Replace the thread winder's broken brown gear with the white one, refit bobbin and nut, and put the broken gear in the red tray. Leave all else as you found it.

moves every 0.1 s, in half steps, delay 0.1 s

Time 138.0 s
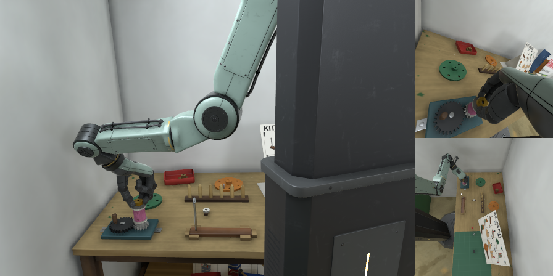C517 R440613461499600501577500564020t518537648i530575650m508576650r487551567e505538419

R499500502497578497500
R500500500496562499500
R500498500496540499500
hold
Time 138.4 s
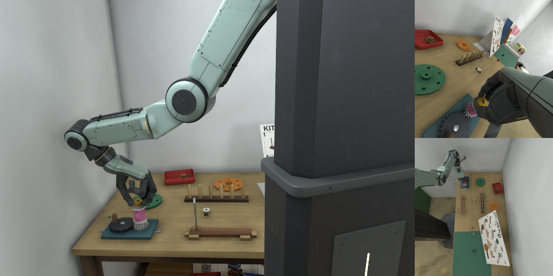C517 R440613461500600501599500517020t518537648i530575650m508577650r487551567e490530426

R500500500498504501500
hold
Rt504524492i499489496r500501500
Rt502512497i499495499m499494498
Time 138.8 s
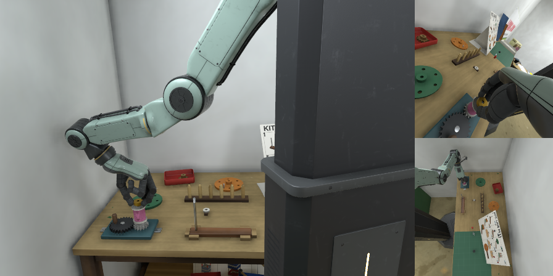C517 R440613461500600500599500513020t518537648i531575650m508577650r487551567e488528428

Rt499500500i499500500m500500501r500499500
Rt500499500i499501500m500501500r500499500
hold
R500500500500496500500t500500499i500501499m500501499
R500500500500490500500t500499500i500501500m500501500
R500500500500478500500t501495500i500505500m500505500r500500501
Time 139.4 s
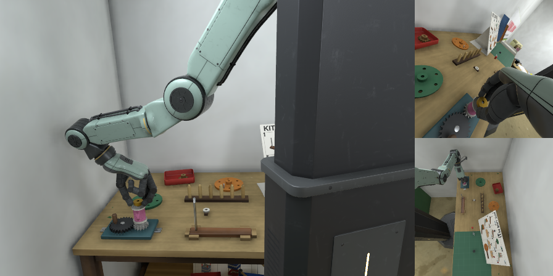C517 R440612461500600500599500515025t518534648i530578650m508579650r487550567e488529428

R502500501500462500500i500506500m500506499r500499506
R502500499500444500500i501504500m500504499r500499508
R501500498500426500500t501499500m500501500r500500508
R501500498502416501500r500499506
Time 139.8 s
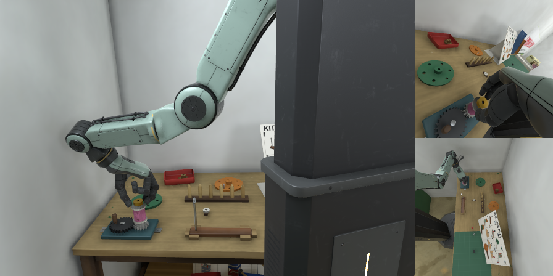C517 R440612461500600499588500548035t518530648i531583650m508584649r487549574e494533423

R502500499502412501500m500499500r500499504
R502502499502412501500m500499500r500499503
R502502499502412501500
R502500499501414502500
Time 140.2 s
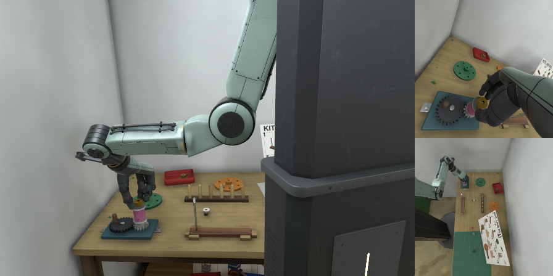C517 R440612461501600500531500595035t519530648i531583650m508583650r487548579e518542415

R502500499499418502500
R502500501499424502500
R502500501501428502500
R502502501501436502500
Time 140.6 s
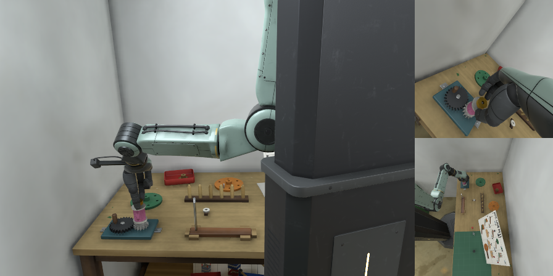C517 R441612461501600500478501598034t519530648i531583650m508583650r487548580e532545413

R502502501499444502500
R500500500499446502500
R500500500499448502500
R502500501499452502500
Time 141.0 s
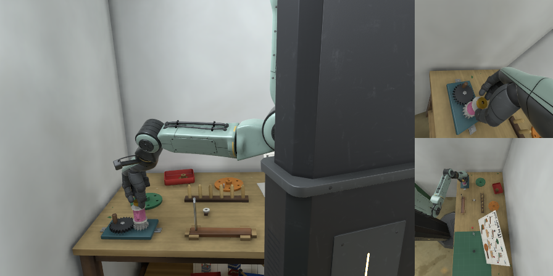C517 R441612461501600500438500579034t519530648i531583650m508583650r487548580e542545411

R502500501499456502500
R502502501498456501500
R501502502498456501500
R499500502499456502500
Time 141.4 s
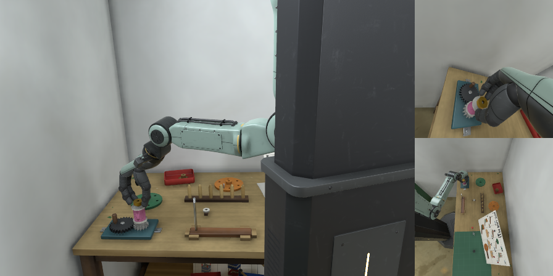C517 R441613461501600500415501552034t519530648i531583650m508583650r487548580e545545410

R500498500500456500500
R500500500500456500500
R499500502500456500500
R501500502500452500500
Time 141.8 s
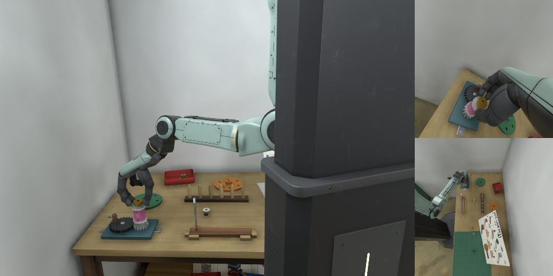C517 R441613461500600500402500521034t519530648i531583650m508583650r487548580e543545410

R501500502500448500500
R499500502500444500500
R499500502498442499500
R499500502499436498500
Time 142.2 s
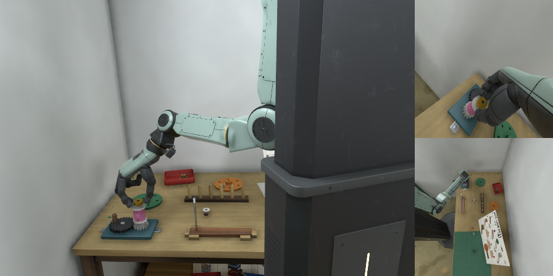C517 R441612461499600501402500480034t519530648i531583650m508583650r487548580e536545416

R499500502501428498500
R499500502499420498500
R501500502499414498500
R499500502499410498500
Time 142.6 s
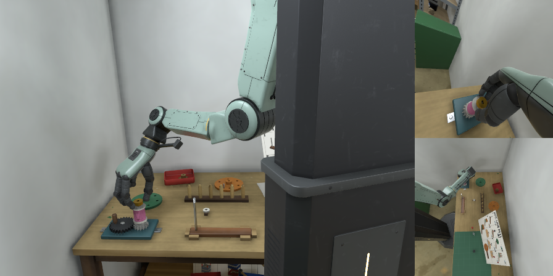C517 R441612461499600501429500430034t519530648i531583650m508583650r487548580e524542427

R500500500499408498500
R499498502501406498500
R498498499501406496500
R498498499501410496500
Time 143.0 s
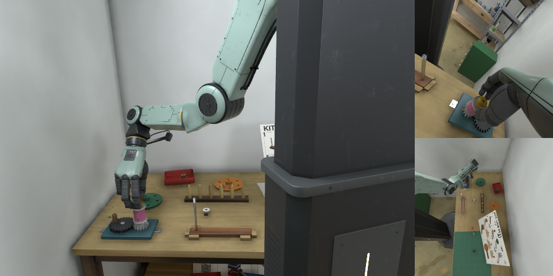C517 R441613462498600500492500400034t519530648i531583650m508583650r487548580e507535440

R500498500501426496500
R500498500501448496500
R500500500501472498500
hold
